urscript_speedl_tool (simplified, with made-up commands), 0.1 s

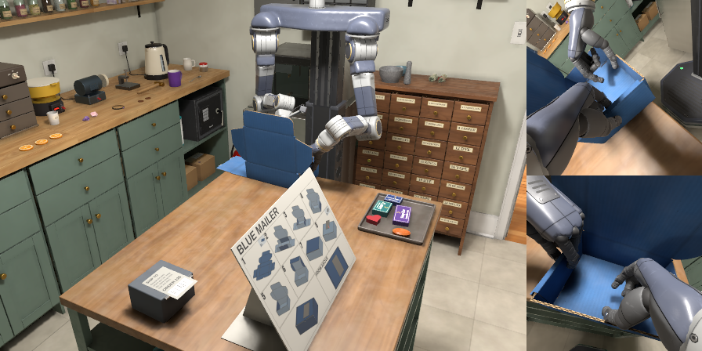R 85 750 1627, 32 93 -20, -60 4 -80, 21, tips 15 22 124, 15 73 125, 7 44 74, -10 41 66, -21 40 60. L 166 752 1526, -1 100 0, 74 1 -67, 0, tips 18 -50 123, 15 -69 124, 7 -46 62, -10 -43 56, -22 -42 51. Base. Camera 1685, -1 45 89, 100 2 0

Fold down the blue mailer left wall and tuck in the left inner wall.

right: speedl(in_tool([0.000, 0.000, 0.000, 0.00, 0.00, 0.00]), a=5)
right: rq_move(190)
right: set_thumb([0.000, 0.000, 0.000])
right: set_index([0.000, 0.000, 0.000])
right: set_middle([0.000, 0.000, 0.000])
right: set_ring([0.000, 0.000, 0.000])
right: set_little([0.000, 0.000, 0.000])
left: speedl(in_tool([-0.001, -0.003, 0.022, 0.00, 0.00, 0.00]), a=5)
left: rq_move(255)
left: set_thumb([0.000, 0.000, 0.000])
left: set_index([0.000, 0.000, 0.000])
left: set_middle([0.000, 0.000, 0.000])
left: set_ring([0.000, 0.000, 0.000])
left: set_little([0.000, 0.000, 0.000])
set_base([0.000, 0.000, 0.00])
